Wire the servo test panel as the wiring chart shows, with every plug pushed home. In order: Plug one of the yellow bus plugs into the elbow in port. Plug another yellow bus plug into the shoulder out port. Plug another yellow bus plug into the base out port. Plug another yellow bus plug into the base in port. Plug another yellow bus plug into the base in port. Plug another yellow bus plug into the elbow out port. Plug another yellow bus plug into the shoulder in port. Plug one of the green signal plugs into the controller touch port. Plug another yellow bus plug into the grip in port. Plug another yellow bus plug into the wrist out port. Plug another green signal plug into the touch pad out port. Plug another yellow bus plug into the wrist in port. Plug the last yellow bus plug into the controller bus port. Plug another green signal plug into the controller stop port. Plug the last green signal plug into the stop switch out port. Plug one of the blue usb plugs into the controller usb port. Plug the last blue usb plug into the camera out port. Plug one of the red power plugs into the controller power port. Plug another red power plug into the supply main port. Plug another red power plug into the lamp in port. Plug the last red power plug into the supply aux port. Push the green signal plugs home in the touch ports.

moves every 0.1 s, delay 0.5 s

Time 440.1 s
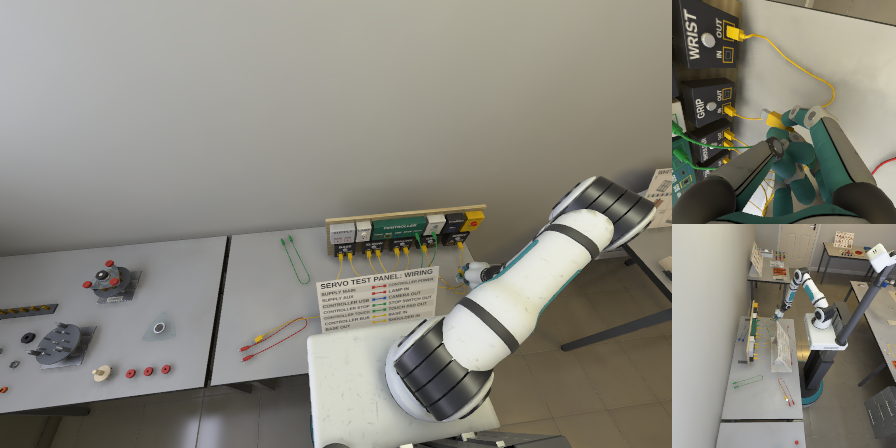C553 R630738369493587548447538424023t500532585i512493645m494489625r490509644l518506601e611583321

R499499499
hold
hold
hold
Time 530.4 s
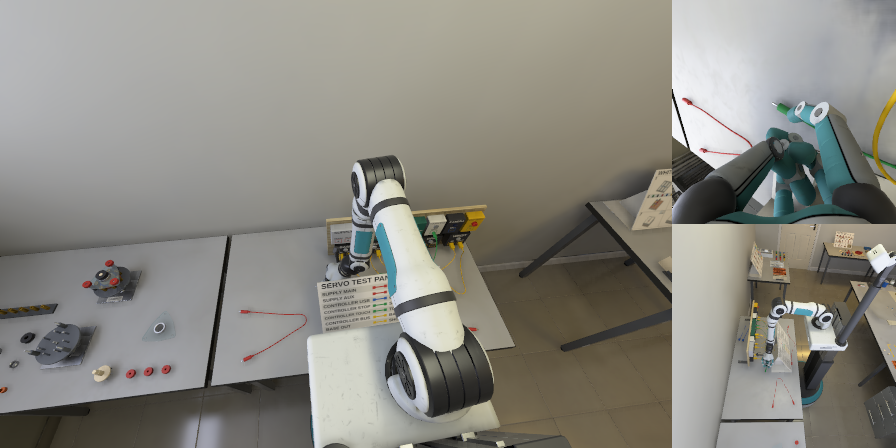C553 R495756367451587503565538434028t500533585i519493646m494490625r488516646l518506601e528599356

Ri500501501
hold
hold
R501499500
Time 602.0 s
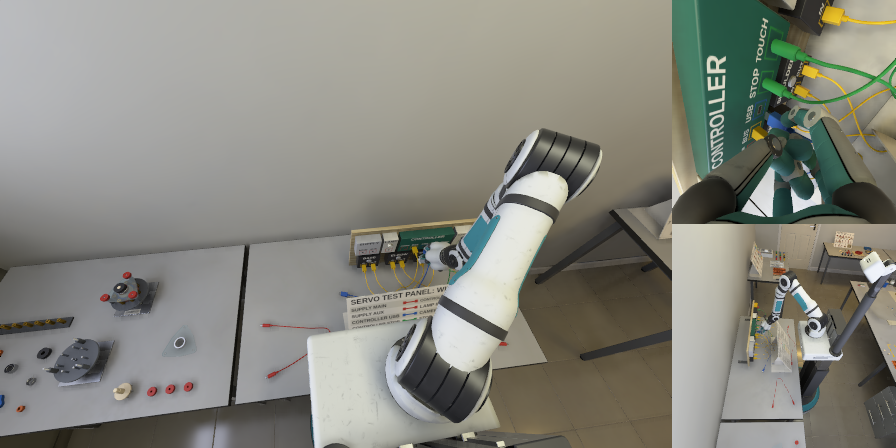C553 R594722383491585551448540424022t500532588i511493644m494492627r489509645l518504604e588569333

R500499502
R500498502
R499498502
R499498503
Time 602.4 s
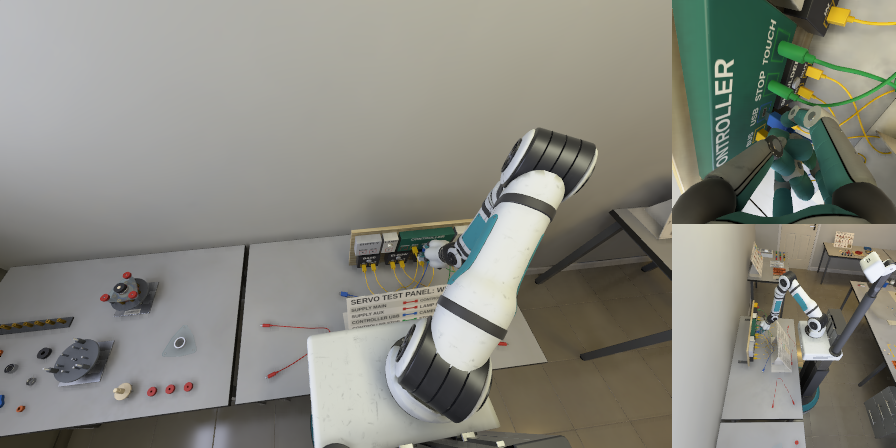C553 R593722384491586551448540424022t500532588i511493644m494492627r489509645l518504604e588569334

R499498504
R499498505
R499499505
hold
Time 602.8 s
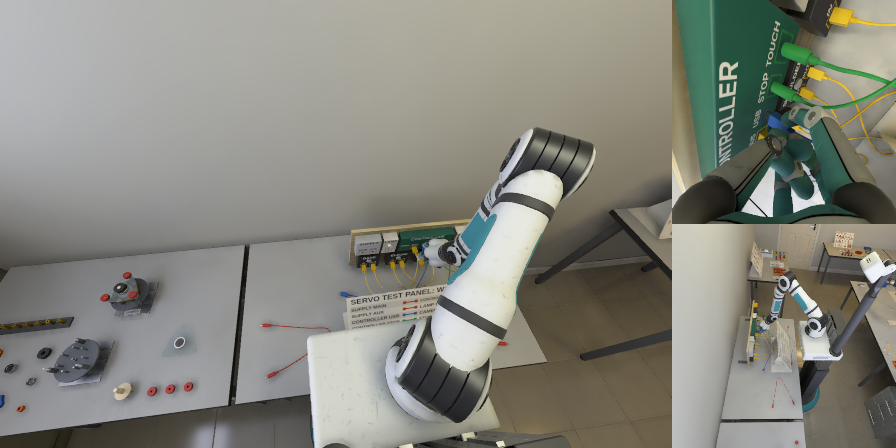C553 R593722385491586551448540424022t500532589i511493644m494492627r490510645l518504603e587569335

R500499504
hold
hold
hold
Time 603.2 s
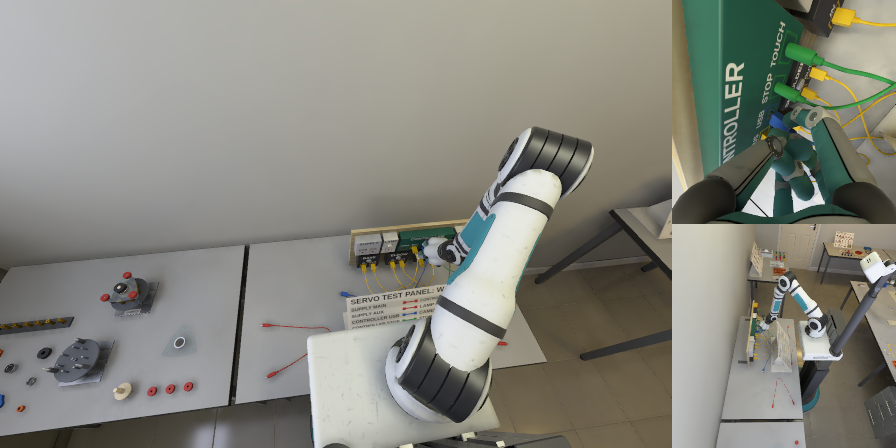C553 R593722387491586551448539424022t500532588i512495644m494492627r490511645l518504604e586569335

R500500504
R500500505
R500499506
R500499506
R500500507
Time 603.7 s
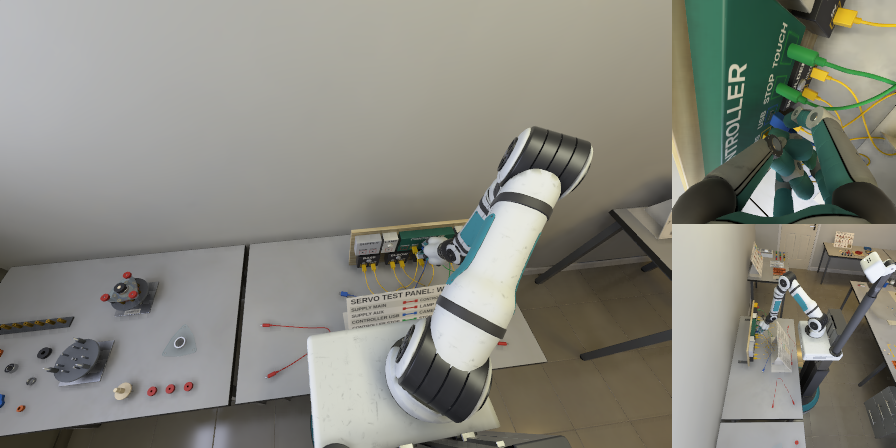C553 R593722387491586551448539424023t500532589i513496644m494492627r490511645l518504603e586569335

R500500508
R500499508
R500499508
R500500508
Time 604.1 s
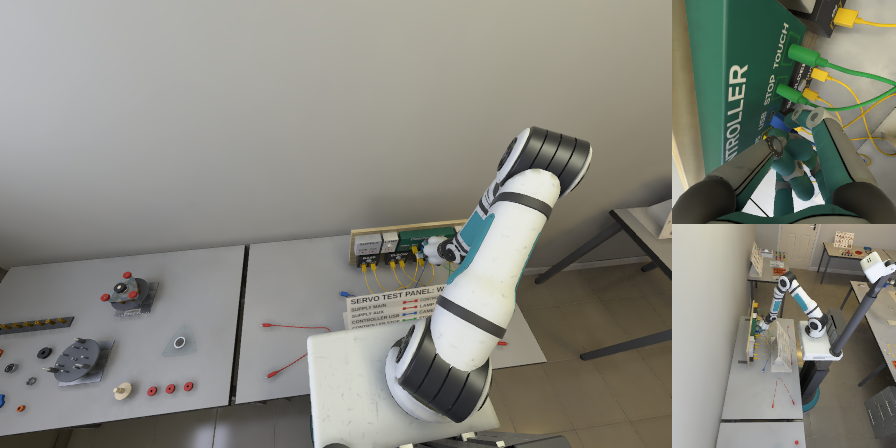C553 R593722388491586551448539424023t500532588i513497644m494492627r491512645l518504604e586569336

hold
hold
hold
hold
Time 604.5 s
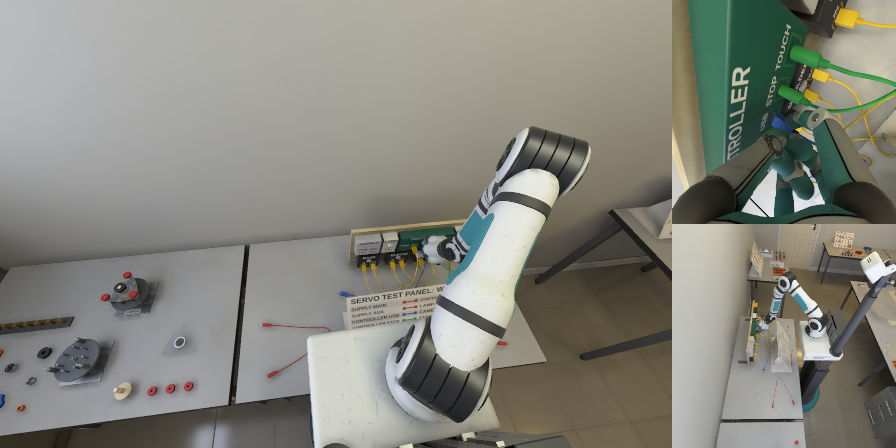C553 R593722388491586550448539424023t500532589i514498644m494492627r491513645l518504603e586569336

R500499507
R501499508
R501499508
R501499507
R500499507
R500500508
